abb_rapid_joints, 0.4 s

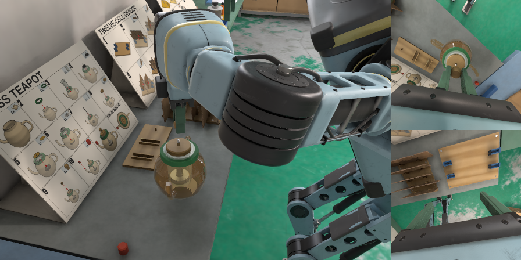R joints 6 128 32 111 124 -81 37, 434 -342 1073, 0 0 -100, 0 -100 0, 110. L joints 143 52 -105 115 -75 88 84, 455 246 994, 0 0 -100, -41 91 0, 23. Torso joints 387. Base. Camera 283 830 1409, 19 -79 -58, -97 -23 0
T_ROB_R: MoveAbsJ [6.2,127.9,31.9,111.4,124.0,-81.5,36.6], vmax, fine, tool0;
T_ROB_R: g_MoveTo 110.0;
T_ROB_L: MoveAbsJ [143.1,52.5,-105.4,114.6,-74.7,87.8,84.4], vmax, fine, tool0;
T_ROB_L: g_MoveTo 23.2;
Set_torso [387.2];
Set_base [0.0,0.0,0.0];

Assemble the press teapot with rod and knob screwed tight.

T_ROB_L: MoveAbsJ [142.3,52.5,-105.7,114.7,-75.5,87.2,84.2], vmax, fine, tool0;
T_ROB_L: g_MoveTo 0.0;
Set_base [-0.3,0.2,0.0];
